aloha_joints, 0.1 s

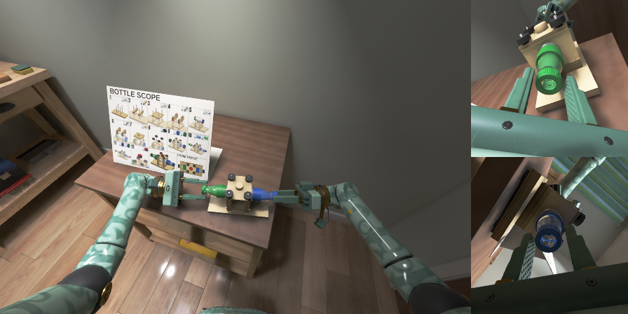R joints 25 26 -24 74 145 -92 150, 456 -110 827, -1 100 -8, -76 4 64, 39. L joints 24 12 0 70 135 -113 83, 469 127 826, 2 -100 -8, -77 4 -64, 39. Torso joints 300. Base. Head 3 48. Camera 160 4 1334, 67 3 -74, 5 -100 0
[0.414, 0.217, -0.003, 1.230, 2.350, -1.979, 1.451, 0.35, 0.444, 0.452, -0.417, 1.286, 2.531, -1.604, 2.611, 0.36, 0.300, 0.000, 0.000, 0.000, 0.052, 0.833]

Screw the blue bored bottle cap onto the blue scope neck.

[0.416, 0.218, -0.004, 1.230, 2.350, -1.978, 1.452, 0.42, 0.446, 0.451, -0.418, 1.283, 2.529, -1.604, 2.611, 0.41, 0.300, 0.000, 0.000, 0.000, 0.052, 0.833]
